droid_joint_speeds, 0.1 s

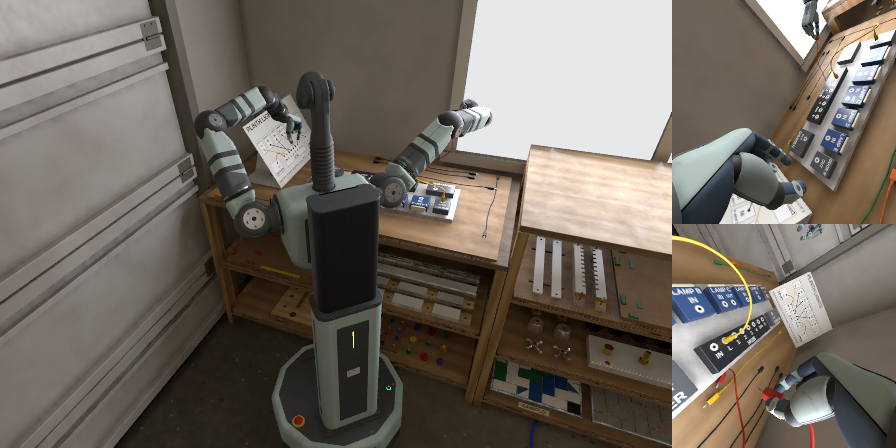R joints 161 53 -53 53 -74 -57 -50, 397 -598 221, 23 -11 -97, 68 73 8, 2, tips 13 29 105, 14 49 105, 5 38 53, -8 36 47. L joints 142 15 67 88 42 -35 -52, 484 -39 308, -1 0 -100, -54 84 1, 13, tips 13 -21 104, 13 -57 105, 5 -37 62, -9 -34 55. Torso joints 644. Base. Camera -982 333 996, 77 -27 -58, -35 -93 -3

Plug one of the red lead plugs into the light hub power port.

[-0.05, 0.11, 0.25, -0.11, -0.11, -0.28, -0.15, 1.00, 0.000, 0.000, 0.000, 0.000, 0.000, 0.000, 0.000, 0.000, 0.000, 0.000, 0.000, 0.000, 0.00, 0.01, 0.00, 0.01, 0.00, 0.00, 0.00, 0.83, 0.000, 0.000, 0.000, 0.000, 0.000, 0.000, 0.000, 0.000, 0.000, 0.000, 0.000, 0.000, 0.000, 0.000, 0.000, 0.00]
